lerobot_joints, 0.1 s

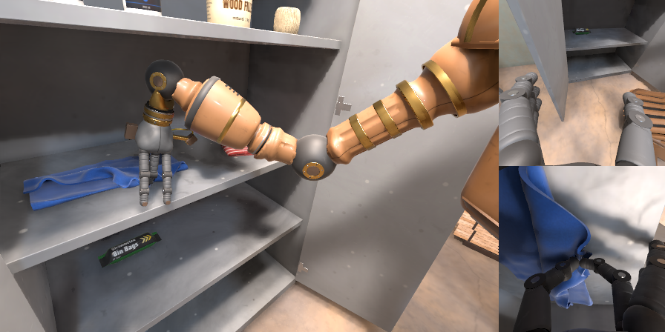R joints 38 15 80 18 -102 -127, 687 -335 777, 27 7 -96, -57 82 -11, 0, tips 0 -13 140, 23 98 133, 0 4 138, -23 96 135. L joints -25 49 91 125 -56 -14, 404 342 642, 42 -80 -41, -89 -46 -1, 126, tips 0 76 145, 23 -74 147, 0 -74 147, -23 -74 147. Torso joints 611. Camera 435 137 1074, 2 -89 -46, -100 -5 7
{"right_j1.pos": 37.8, "right_j2.pos": 14.6, "right_j3.pos": 79.5, "right_j4.pos": 17.6, "right_j5.pos": -101.9, "right_j6.pos": -127.1, "right_grip.pos": 0, "right_thumb_x.pos": 0.0, "right_thumb_y.pos": -12.6, "right_thumb_z.pos": 140.4, "right_index_x.pos": 23.0, "right_index_y.pos": 97.8, "right_index_z.pos": 133.2, "right_middle_x.pos": 0.0, "right_middle_y.pos": 3.7, "right_middle_z.pos": 138.1, "right_ring_x.pos": -23.0, "right_ring_y.pos": 96.0, "right_ring_z.pos": 134.7, "left_j1.pos": -24.6, "left_j2.pos": 49.3, "left_j3.pos": 90.6, "left_j4.pos": 124.9, "left_j5.pos": -55.7, "left_j6.pos": -14.2, "left_grip.pos": 100, "left_thumb_x.pos": 0.0, "left_thumb_y.pos": 75.8, "left_thumb_z.pos": 144.9, "left_index_x.pos": 23.0, "left_index_y.pos": -74.1, "left_index_z.pos": 146.5, "left_middle_x.pos": 0.0, "left_middle_y.pos": -74.1, "left_middle_z.pos": 146.5, "left_ring_x.pos": -23.0, "left_ring_y.pos": -74.1, "left_ring_z.pos": 146.5, "t1.pos": 611.2}

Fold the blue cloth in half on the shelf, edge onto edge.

{"right_j1.pos": 38.2, "right_j2.pos": 14.9, "right_j3.pos": 78.7, "right_j4.pos": 17.9, "right_j5.pos": -101.4, "right_j6.pos": -127.4, "right_grip.pos": 0, "right_thumb_x.pos": 0.0, "right_thumb_y.pos": 12.4, "right_thumb_z.pos": 127.4, "right_index_x.pos": 23.0, "right_index_y.pos": 91.8, "right_index_z.pos": 138.0, "right_middle_x.pos": 0.0, "right_middle_y.pos": -24.3, "right_middle_z.pos": 120.1, "right_ring_x.pos": -23.0, "right_ring_y.pos": 89.0, "right_ring_z.pos": 139.7, "left_j1.pos": -24.5, "left_j2.pos": 49.2, "left_j3.pos": 90.6, "left_j4.pos": 124.8, "left_j5.pos": -55.7, "left_j6.pos": -14.2, "left_grip.pos": 100, "left_thumb_x.pos": 0.0, "left_thumb_y.pos": 75.8, "left_thumb_z.pos": 144.9, "left_index_x.pos": 23.0, "left_index_y.pos": -74.1, "left_index_z.pos": 146.5, "left_middle_x.pos": 0.0, "left_middle_y.pos": -74.1, "left_middle_z.pos": 146.5, "left_ring_x.pos": -23.0, "left_ring_y.pos": -74.1, "left_ring_z.pos": 146.5, "t1.pos": 611.2}
